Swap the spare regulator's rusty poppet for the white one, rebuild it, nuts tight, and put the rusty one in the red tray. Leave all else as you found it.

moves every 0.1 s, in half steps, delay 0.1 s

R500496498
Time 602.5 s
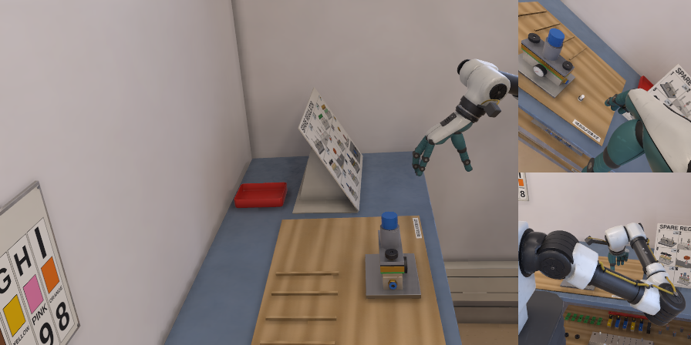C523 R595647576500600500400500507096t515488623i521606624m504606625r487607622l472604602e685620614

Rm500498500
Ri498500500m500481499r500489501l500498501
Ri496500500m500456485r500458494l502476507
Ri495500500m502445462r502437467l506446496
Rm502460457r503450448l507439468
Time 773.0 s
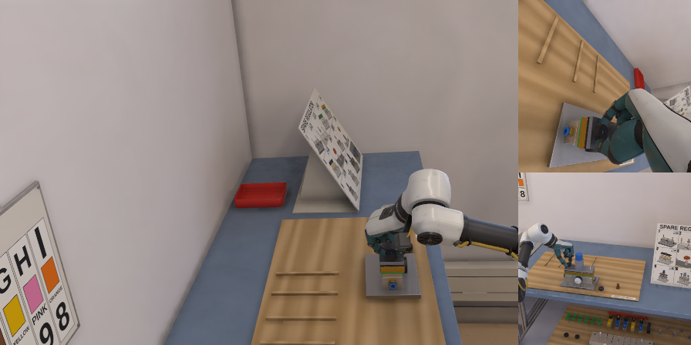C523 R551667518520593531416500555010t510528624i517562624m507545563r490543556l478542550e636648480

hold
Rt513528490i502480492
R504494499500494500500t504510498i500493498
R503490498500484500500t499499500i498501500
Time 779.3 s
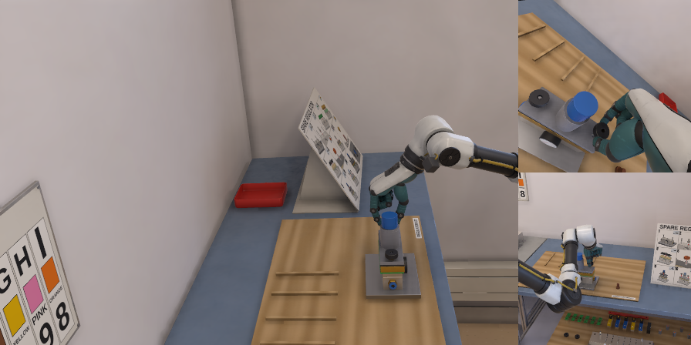C523 R556662546500600499401500514010t515530624i516564626m506545563r490543556l478542551e656638535

R502508499
R502508499
R502506499
R502508499
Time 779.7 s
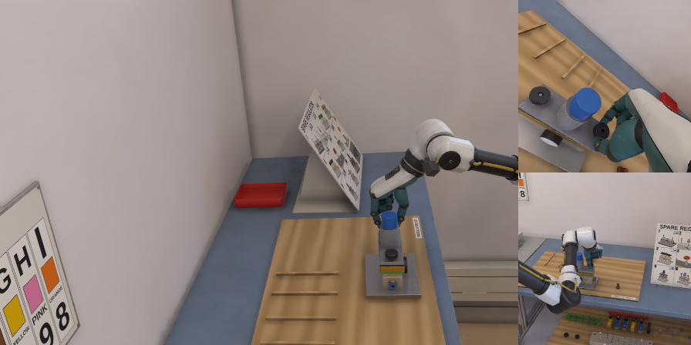C523 R556665546500600500401500514010t515530624i516564626m506545563r490543556l478542551e656639534

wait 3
Rt502509498i501491498
Rt499500500i500499500
Rt500498500i500502500
Rt500496500i500504500
Rt500493500i500507500m500500502r500499502l500499501
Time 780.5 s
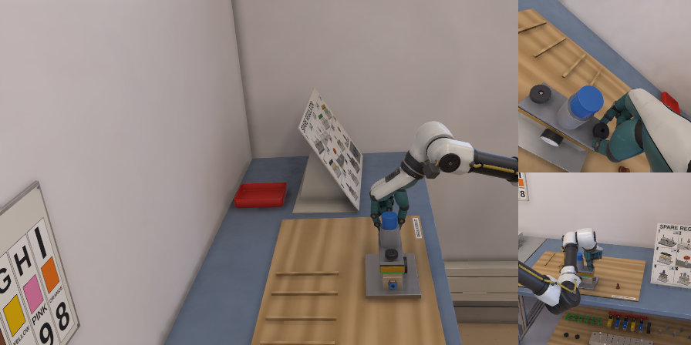C523 R556666546500600499401500514013t515527625i516566626m506545563r490543556l478542551e656639534

Rm500499506r500497503l501497503
R502496496t500497500i500503500m500500506r500498506l500499504
Rm500500506r500499504l500499503
Rm500499505r500500503l500501504
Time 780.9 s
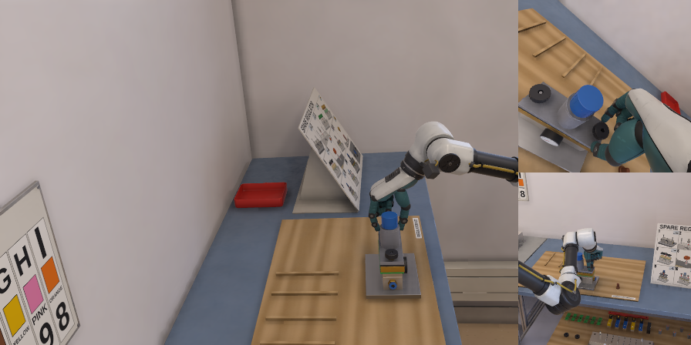C523 R556666546500600499401500514022t515522625i516572626m506544569r490540561l478540554e657639534

Rm500500502r500500502l501499504
R502496503m500500502r500500502l501499504
R504496515m500500502r500500502
R505496524t500503499i500496499r500500503
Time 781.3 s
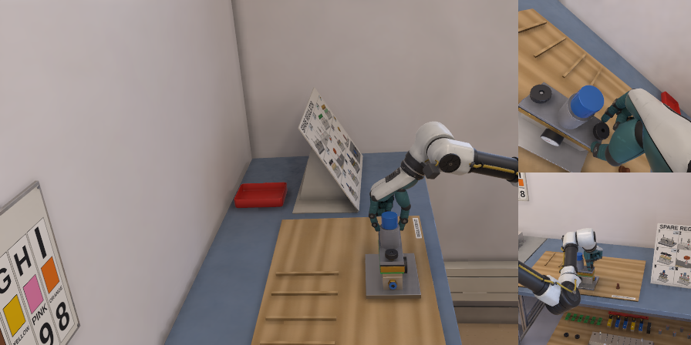C523 R556666547500600499401500514021t515522625i516572626m506544573r490540564l479539559e657639535

R505494526501502502500t500508498i500492498m500500499r500501500l500501499
R494496509t500502500i500498500m500500501r500500501l500501500
R477496480t500504499i500496499m500500499r500500499l500500499
R476496455t500504499i500496499m500500497r500500497l501500497
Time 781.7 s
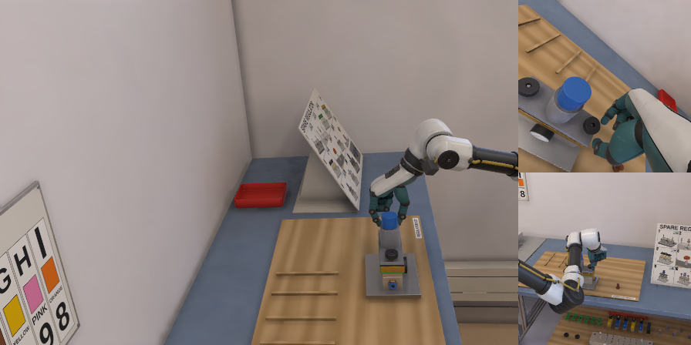C523 R556666550499600500401499515014t515526624i516567625m506544574r490540565l478540559e655638534

R497496442t500499500i499500500m500500501r500500501l500500501
R519494458t506507500i500498500m499500500r500500501l500500501
R533496498t505510499i500497500m500500497r500501498l500501498
R526498535t502507499m500500497r500500497l501500497
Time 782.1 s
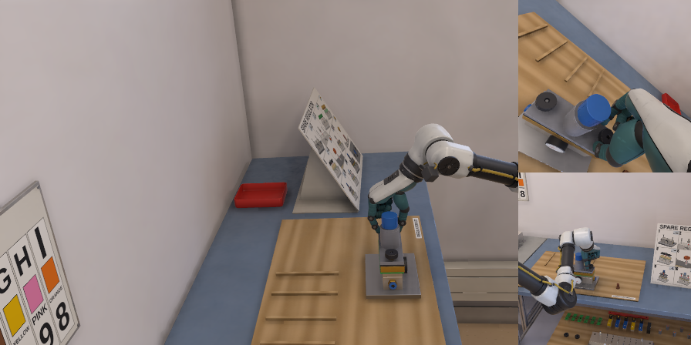C523 R556665542499600500401499514013t514527624i515565625m506543573r490540565l478539559e657641532

R505498554t501505499i501496499m500500497r500500497l501501498
R486500541500500497500i500492498m500500497r500500497l500501498
R470498497l500500498
R476496455t499495501i499504501m500500503r500500502l500500502
